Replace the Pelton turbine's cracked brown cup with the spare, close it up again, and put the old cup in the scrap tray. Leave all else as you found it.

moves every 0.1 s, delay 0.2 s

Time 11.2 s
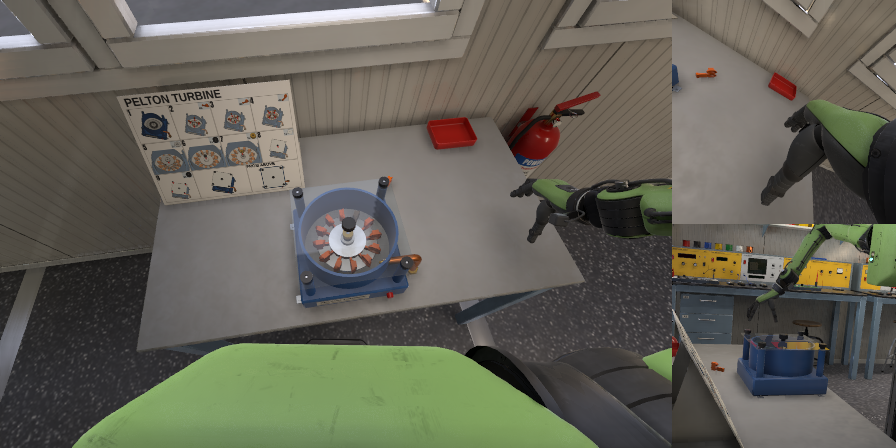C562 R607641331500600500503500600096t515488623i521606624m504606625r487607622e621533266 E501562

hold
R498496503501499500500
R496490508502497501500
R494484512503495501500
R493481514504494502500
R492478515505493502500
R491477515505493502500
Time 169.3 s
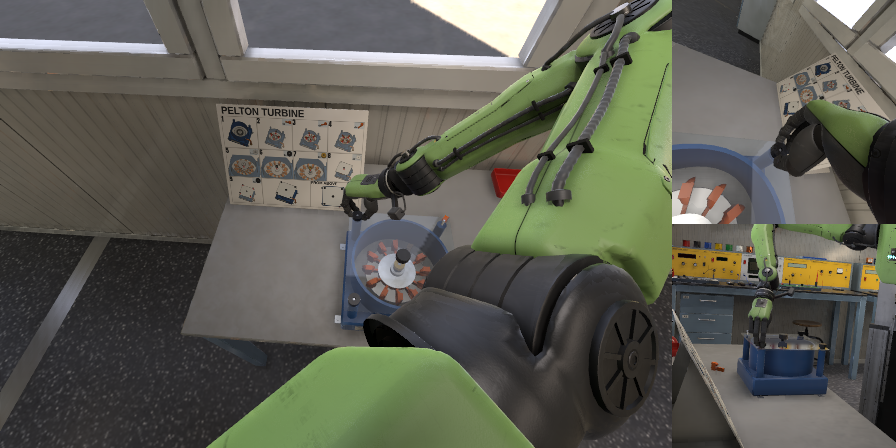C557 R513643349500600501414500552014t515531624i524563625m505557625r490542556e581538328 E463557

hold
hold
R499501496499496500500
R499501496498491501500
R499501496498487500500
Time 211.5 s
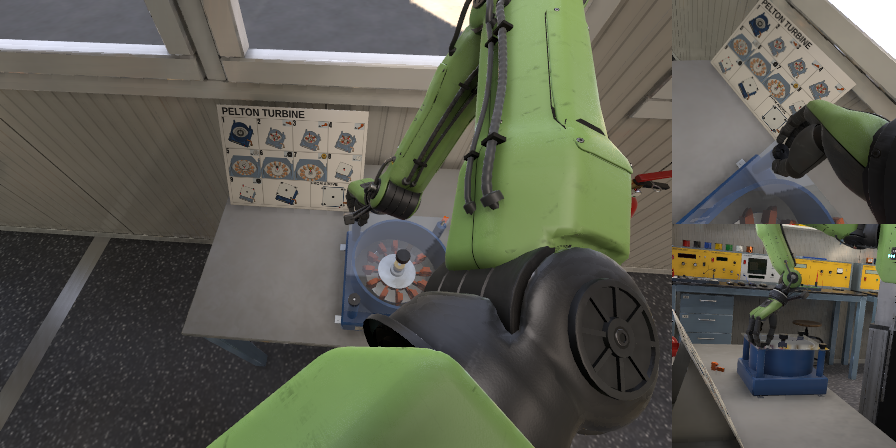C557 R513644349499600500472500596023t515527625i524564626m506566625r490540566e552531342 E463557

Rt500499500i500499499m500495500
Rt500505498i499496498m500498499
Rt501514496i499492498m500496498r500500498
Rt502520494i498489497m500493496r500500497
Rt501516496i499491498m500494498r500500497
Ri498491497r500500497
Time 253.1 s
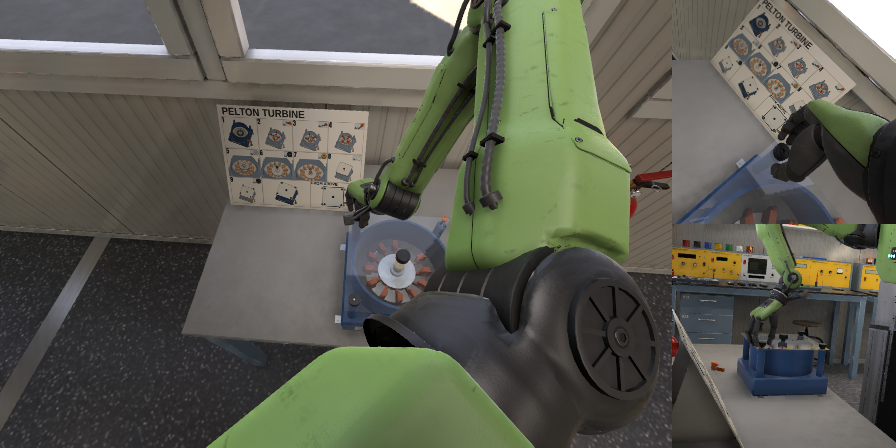C557 R513644349499600500472500596039t514520624i524573625m506574625r490540566e551531342 E463557

hold
Ri500495500m500495500
Rt500503500i500495500m500495500
Rt500503500i500495500m500495500
Rt500503500i500495500m500495500
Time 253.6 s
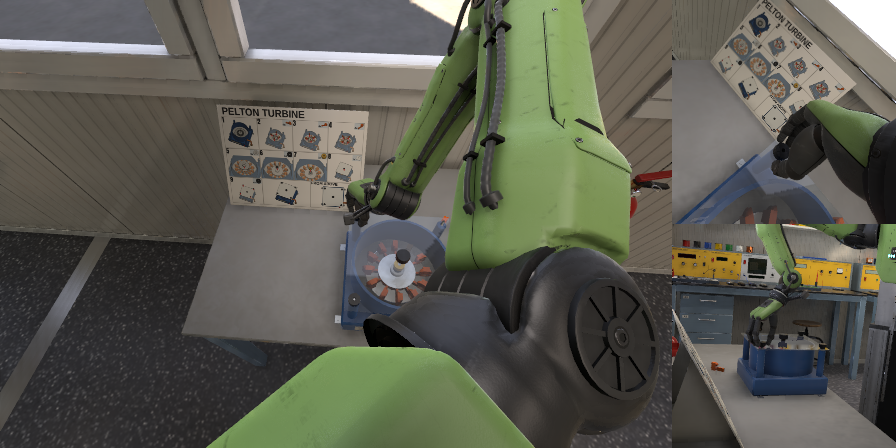C557 R513644349499600500472500596029t515525624i524568625m506569625r490540566e552531342 E463557

Rt500504500i500495500m500495500
Rt500504500i500500499m500495500
Rt500502499i500498499m500498499
R500500499t501510497i499494498m500495497r500500498
Rt501517495i498490498m500492496r500500497
Rt501514496i498492498m500493497
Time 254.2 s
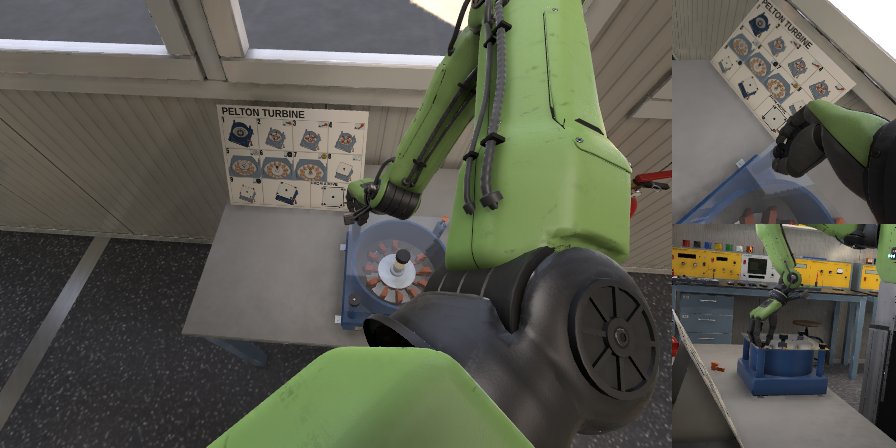C557 R513644349499600500472500596021t515528624i524564625m506563626r490540566e552531342 E463557

R500500499500498499500i499492498r500500497
R500500500499494498500m500493497r500500497
R499499500498491498500t501514496i499491497
R499499500497489498500r500500497
R499500500497488498500
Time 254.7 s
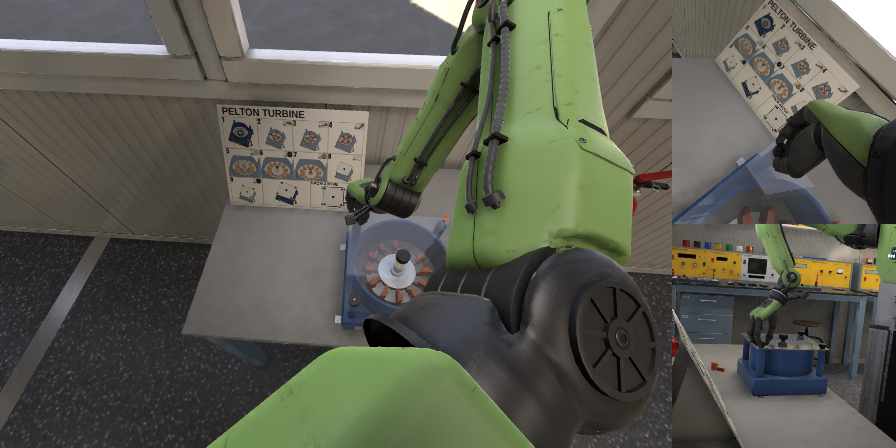C557 R513644349502600498465502594019t515529624i524563625m506562625r490540561e554530341 E463557

R499499500497486499500t501515496r500501497
R500499500497485500500
R500499500497484501500
R500499500498483501500r500501499
R500499499499483502500t501517495i498490497m500492497
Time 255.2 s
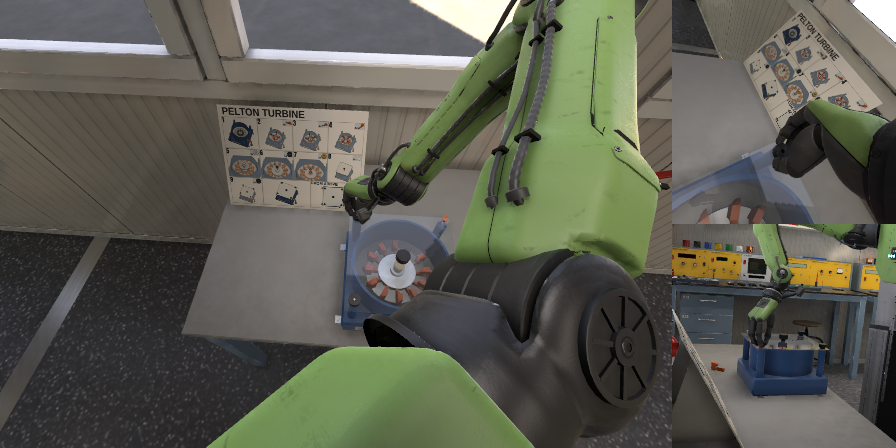C557 R513644349504600493442508581019t516529624i524563625m506562625r490541557e566531337 E463557

R500499499500482502500t501518494r500501499
R500499498501482502500t501520494i498489497m499491497r500501499
R500499498501481502500
R500499498502481502500i498488496m499491496
R499499499502481501500t501518494
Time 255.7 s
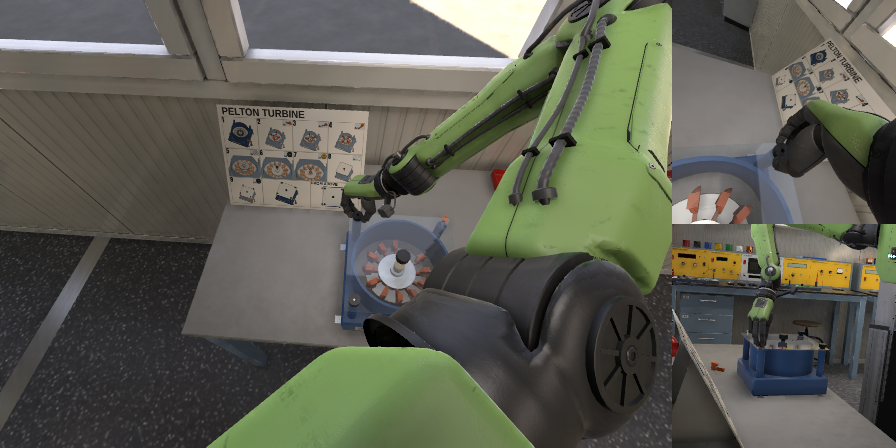C557 R513644348502600495419505558018t516530624i524564626m506562625r490543556e577535331 E463557

R499500499502481500500
R499500499502480499500
R499499498503481499500
R500498498502481498500
R500498499502482498500
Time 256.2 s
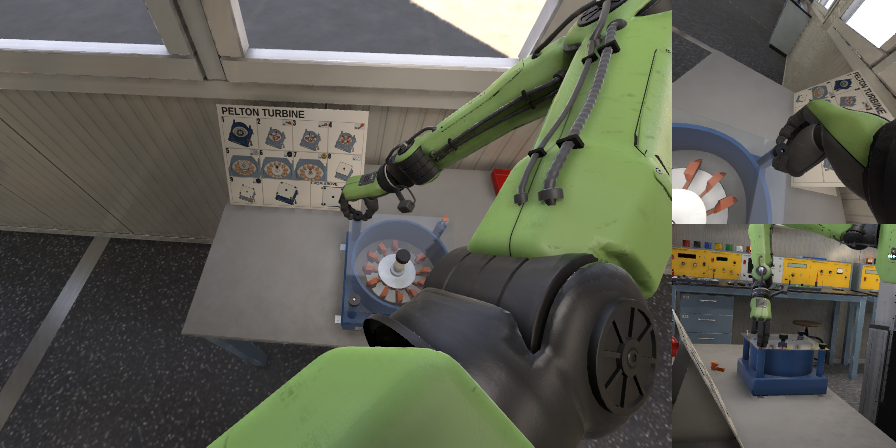C557 R513644348503600500404503527018t516530624i524563625m505562625r490543556e577535331 E463557

R499497499502482498500
R499497499502483498500
R499497499501484498500
R499497499501485498500
R499497499501486497500t499517494i498487496
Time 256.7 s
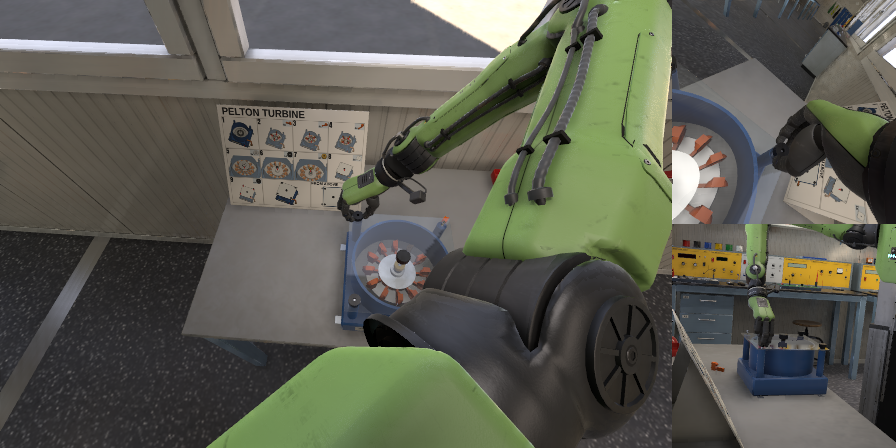C557 R514643348506600505400506495018t516531624i524564626m505563625r490543556e571532334 E463557

R499497499502487497500
R498498499501488498500
R499498499501490498500
R499498499501493498500
R499498499500496499500
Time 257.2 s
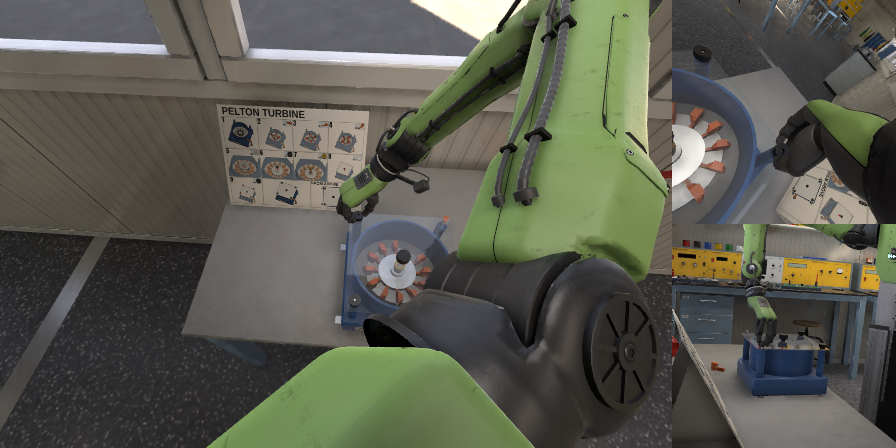C557 R514643348508599508404510472018t515531624i524564626m505563626r490543556e564529337 E463557

R499498499500499500500
hold
hold
Rt501508498i499493498m500494498
Rt501500500i500499500m500499500
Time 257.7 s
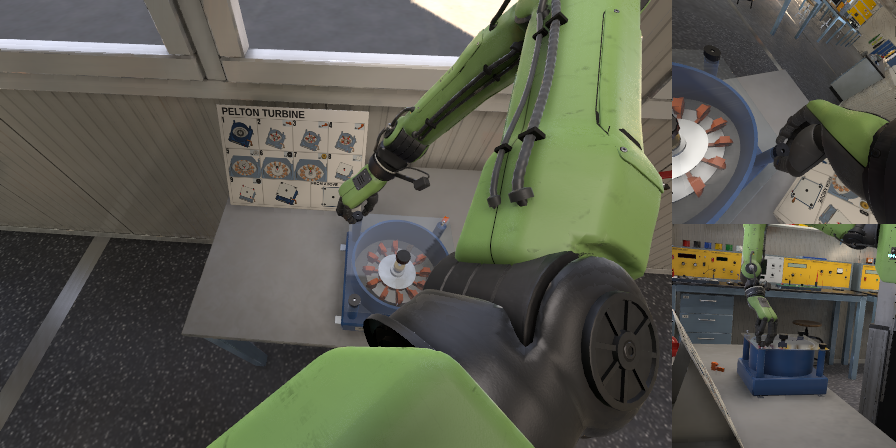C557 R514643347508599509406510469018t514531624i524564626m505564626r490543556e563529337 E463557

Rt500499500i500502500m500501500
Rt500498500i500503500m500503500
Rt500497500i500504500m500504500
Rt500492500i500508500m500508499r500499503
R499500501t501492500m501507499r500498506
Rr500497506
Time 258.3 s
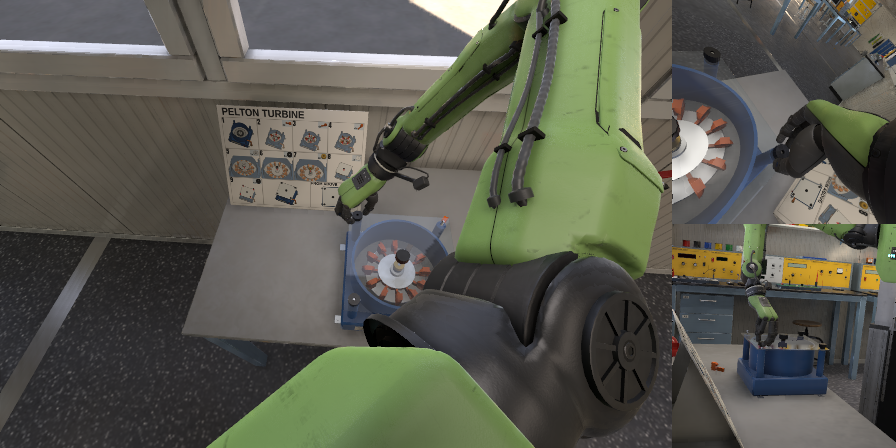C557 R514643348508599509405511469026t514527624i524568626m505568626r490543556e563528338 E463557

Rr500499506
Rr500500505
R499500500500502500500
R499500500500506501500r500500502
R500500500499509502500
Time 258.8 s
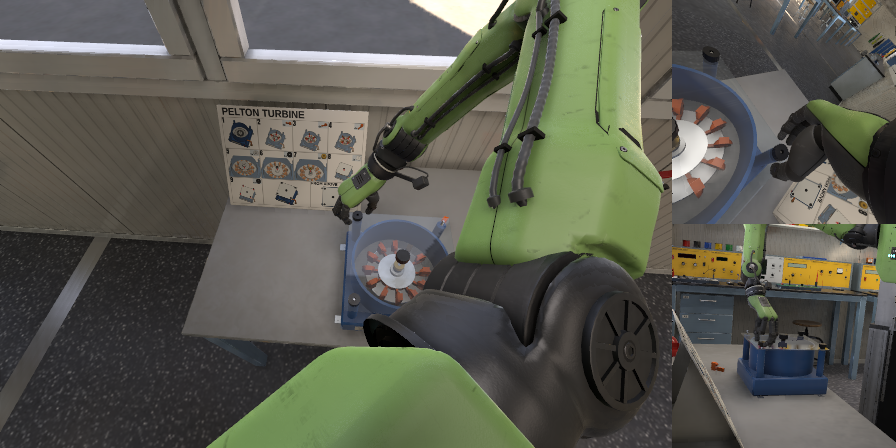C557 R514643348509599509405511470039t515520624i524574626m506574625r490541565e563528338 E463557

R501500500499511502500
R501501500499512502500
R500501500499514502500
R500501500499515502500
R500501500498515503500
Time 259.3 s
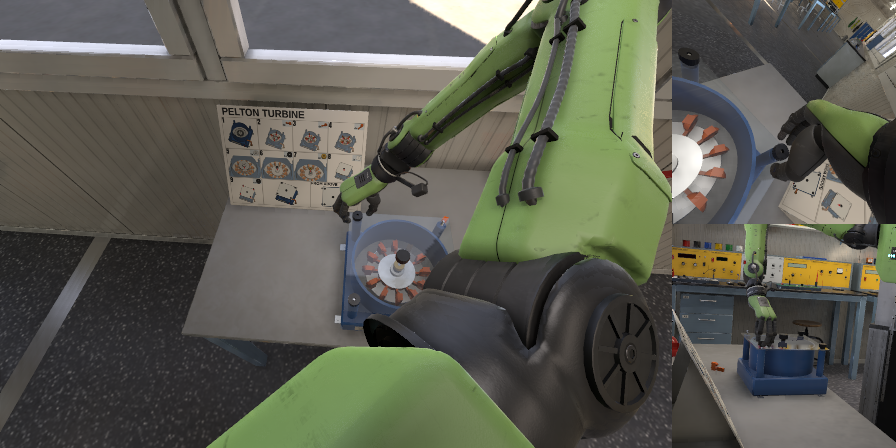C557 R514643348507600506401507490039t515520624i524574626m506574625r490540566e569531335 E463557

R500501500498516503500
R500501500498517502500
R500501501499518501500
R500501501498519501500
R500501500498519501500
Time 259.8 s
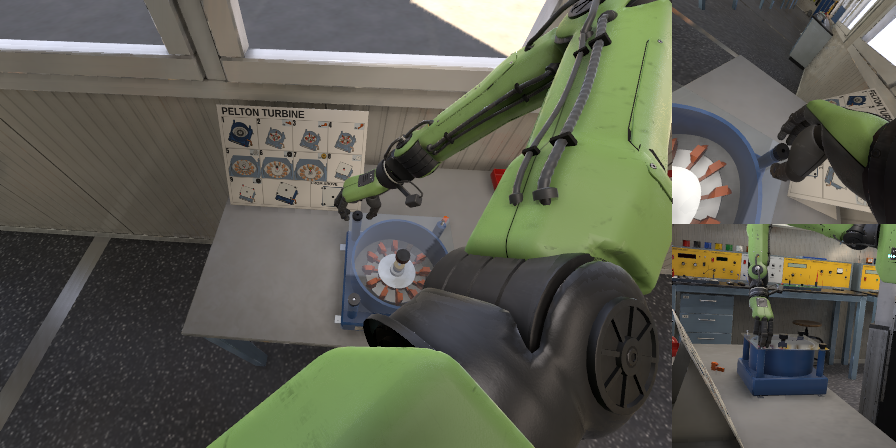C557 R513643348504600501402504521039t515520624i524574626m506574625r490540566e576534332 E463557

R500500500498519501500
R500500500498519501500
R500500500498519500500
R500500500498519498500
R499500500498519497500
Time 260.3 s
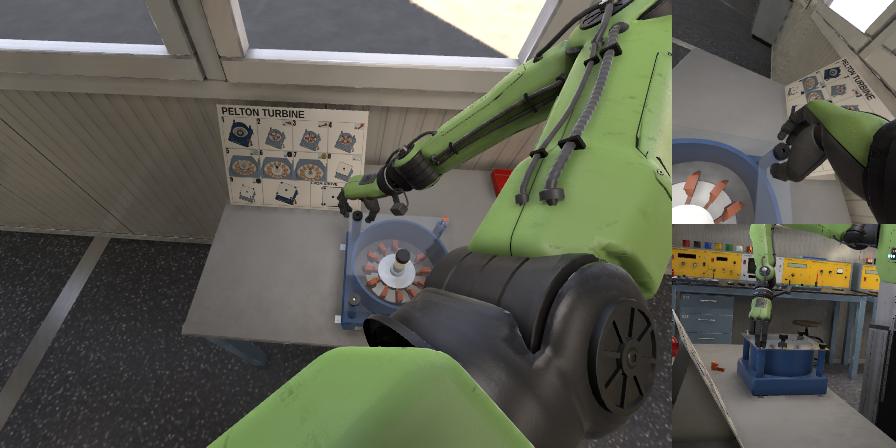C557 R513644349502600496415504553039t515520624i524574626m506574625r490540566e578536331 E463557

R499500501498519497500
R499500501499518498500
R499500500501517498500
R500500499502517498500
R500500498502516499500
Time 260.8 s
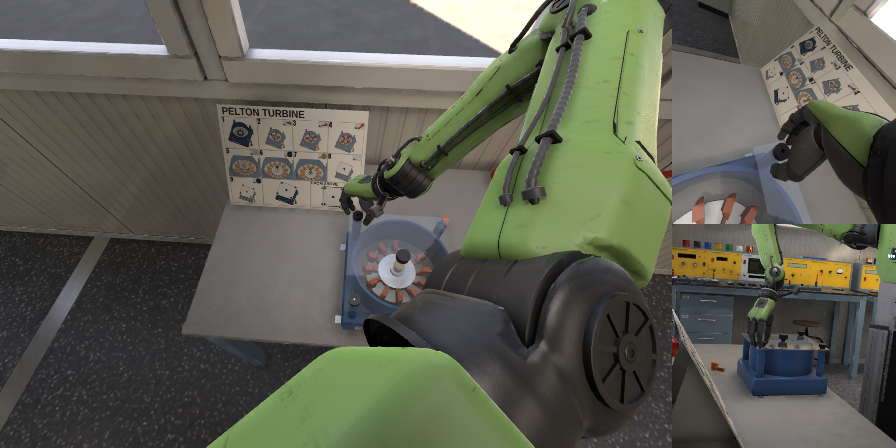C557 R513644349504600493438508578039t515520624i524574626m506574625r490540566e568532336 E463557

R500500499503515500500
R500500499503514500500
R500500499503513501500
R500500499503512502500
R500500500503510502500
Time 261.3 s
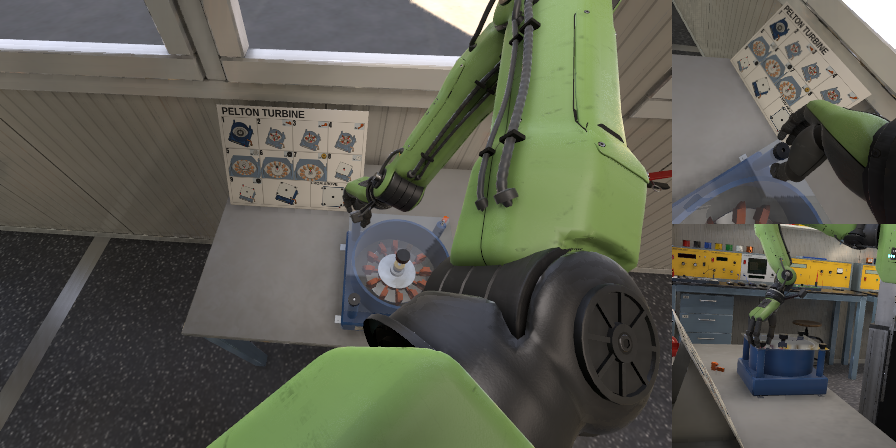C557 R513644349502600497462503592039t515520624i524574626m506574625r490540566e556530341 E463557

R500500499502507502500
hold
hold
R501500500500500500500
Rt500505500i500493499m500495500
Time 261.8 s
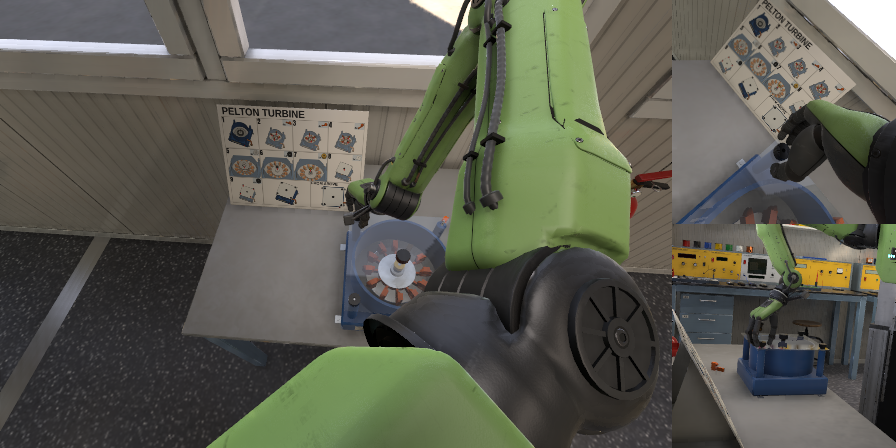C557 R513644349499600500472500596039t515520624i524574626m506574625r490540566e552531342 E463557

hold
Rm500495500
Rt500504500i500496500m500495500
Ri500496500m500495500
Rt500504500m500495500
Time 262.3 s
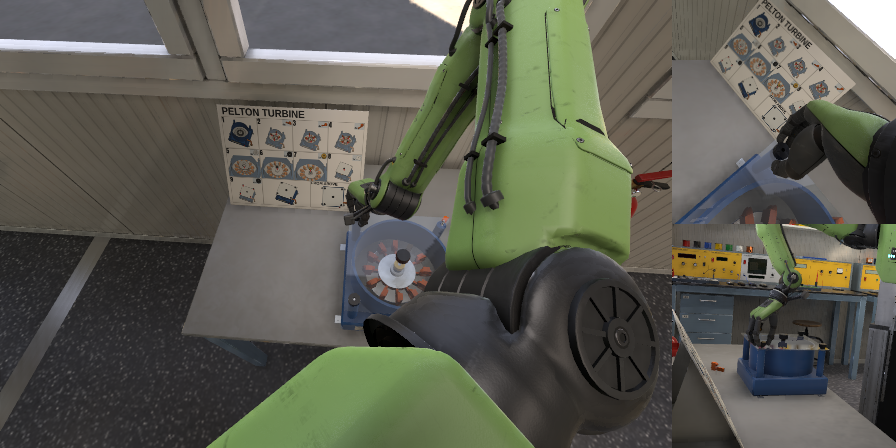C557 R513644349499600500472500596027t515525624i524567625m506568625r490540566e552531342 E463557

Rt500504500i500496500m500495500
Rt500504500i499501500m500495500
Rt500502499i499499500m500498499
Rt501510497i499495498m500495497r500500498
Rt501515496i499492498m500493497r500500497
Rt501514496m500493497
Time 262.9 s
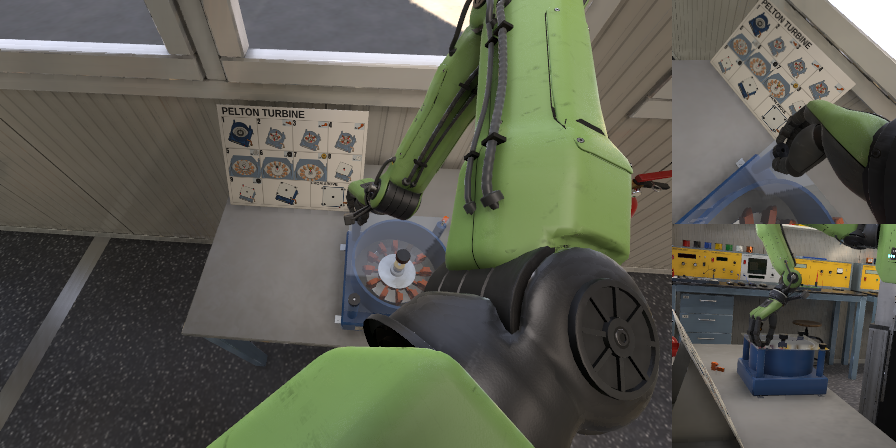C557 R513644349499600500472500596020t516529624i524564625m506563625r490540566e552531342 E463557

R499500500499498499500i499493498m500493497r500500497
R499500500499494498500t500514496i499492498m500492497r500500497
R499500500498491498500
R499500500497489498500t501516495r500500497
R499500500497488498500m500492497
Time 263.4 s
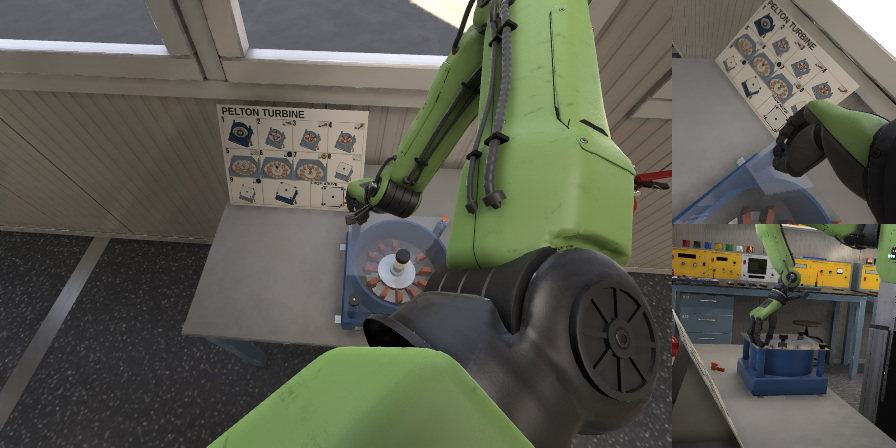C557 R513644349502600498465502594018t515530624i524563625m506562625r490540561e554530341 E463557

R499499500497486499500t501517495r500501497
R500499500497485500500t502518494i498492497m500491496
R500499500497484500500t502519494r500501498
R500500500498483501500i498491497r500501499
R499500499499483502500t501520493m499490496
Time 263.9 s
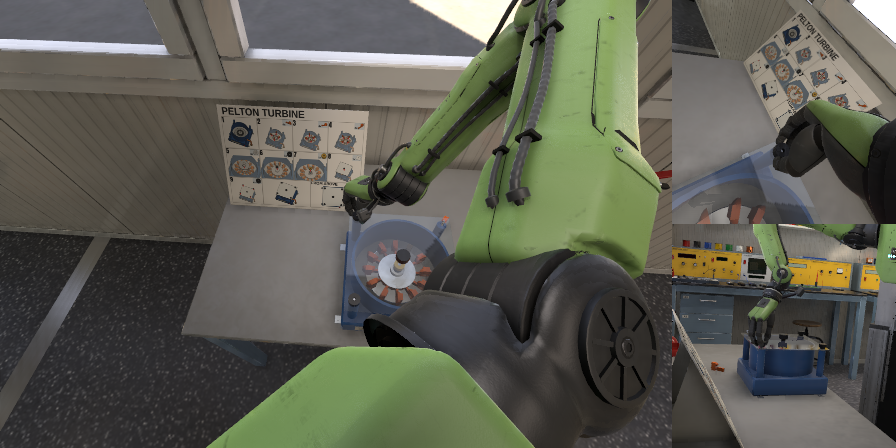C557 R513644349504600494442508581018t516530624i524563625m506562625r490541557e566531337 E463557

R500499499500483503500r500501499
R500499499501482502500
R500499499501481502500i499490497
R500500499502480502500
R500500499502480501500
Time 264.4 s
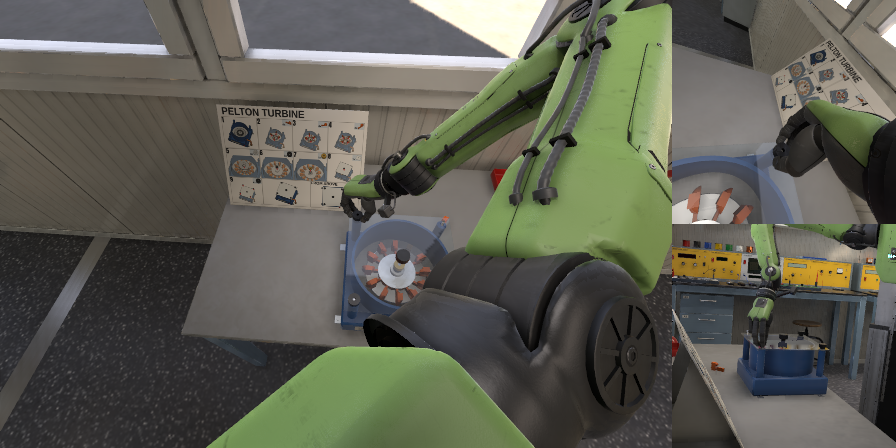C557 R513644348502600495419505558017t516531624i524563625m505562625r490543556e577535331 E463557

R500499499502481500500
R499499499502481499500
R499499499503481499500
R499498499502481498500
R499497499502482498500
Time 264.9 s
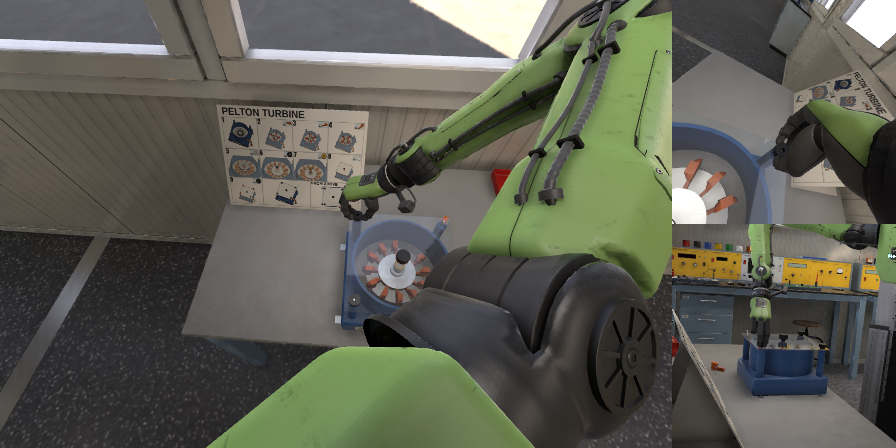C557 R513644348503600500404503526017t516531624i524563625m505562625r490543556e578535331 E463557

R499498499502483498500
R500499500502483498500
R500499500501484498500
R500499499501485497500
R500499499501486497500
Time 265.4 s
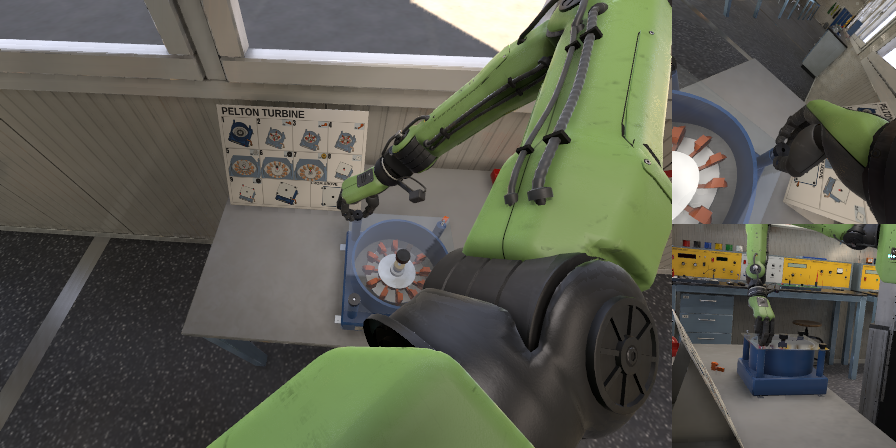C557 R514643348506600505400506495017t515531624i524563625m505562625r490543556e571531334 E463557

R500499500501487498500
R500500500501488498500
R500501499501490498500
R500501499500493499500
R500500500
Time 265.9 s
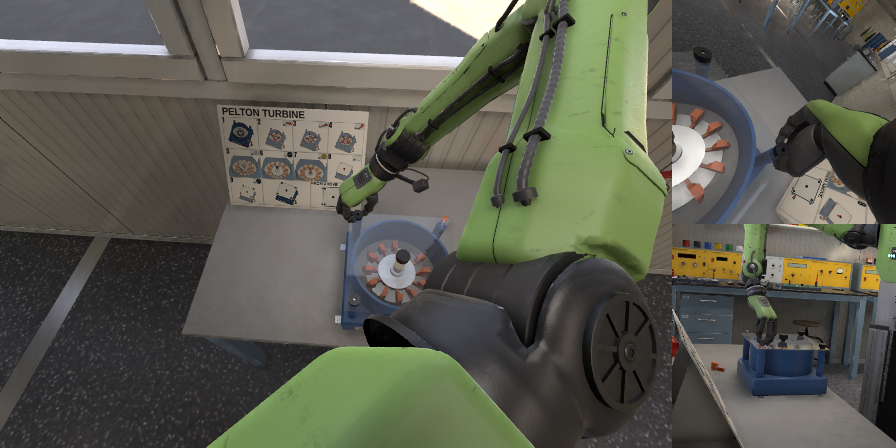C557 R514643348508599509405510472017t515531624i524563625m505562625r490543556e564529337 E463557

R500500500500499500500
hold
hold
R500497500
R500491500e500491500
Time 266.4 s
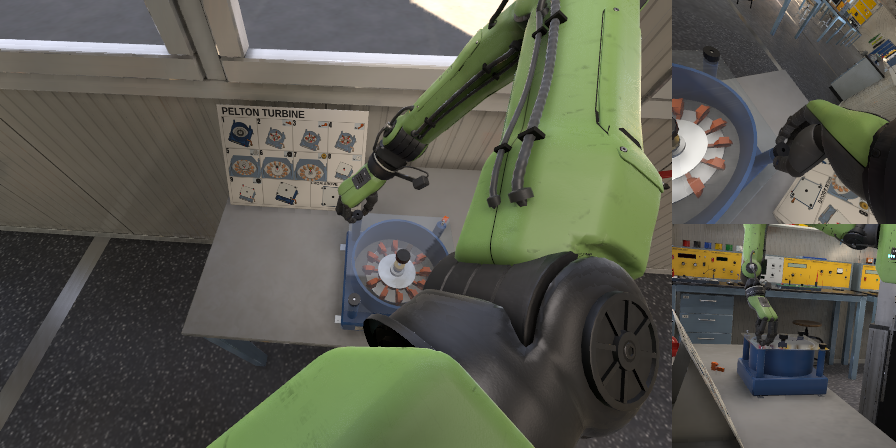C557 R514643348508599509406511469017t515531624i524563625m505562625r490543556e563528338 E463557

R500484500e500484500
R500480499e500480500
R500483499e500483500
R500491500
R500498500
